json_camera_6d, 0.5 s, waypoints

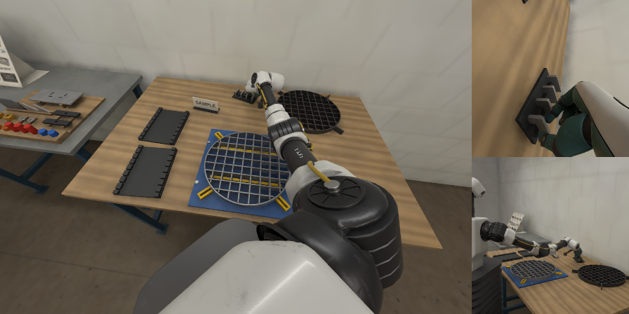R 100 -349 885, 20 -1 98, -90 -40 17, 5, tips 15 32 124, 15 61 125, 6 44 75, -10 40 66, -22 39 60. Base. Head -38 52. Camera 555, 3 -58 -82
{"arm": {"position": [0.100, -0.349, 0.885], "rotation": [-0.386, 0.918, 0.091, -0.901, -0.396, 0.175], "gripper": 0.005, "thumb": [0.015, 0.032, 0.124], "index": [0.015, 0.061, 0.125], "middle": [0.006, 0.044, 0.075], "ring": [-0.010, 0.040, 0.066], "little": [-0.022, 0.039, 0.060]}, "base": [0.000, 0.000, 0.000], "head": [-0.664, 0.908]}

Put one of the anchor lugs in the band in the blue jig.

{"arm": {"position": [0.100, -0.348, 0.884], "rotation": [-0.384, 0.920, 0.077, -0.903, -0.392, 0.175], "gripper": 0.001, "thumb": [0.015, 0.037, 0.124], "index": [0.015, 0.057, 0.125], "middle": [0.007, 0.044, 0.074], "ring": [-0.010, 0.040, 0.065], "little": [-0.021, 0.039, 0.059]}, "base": [0.000, 0.000, 0.000], "head": [-0.664, 0.908]}
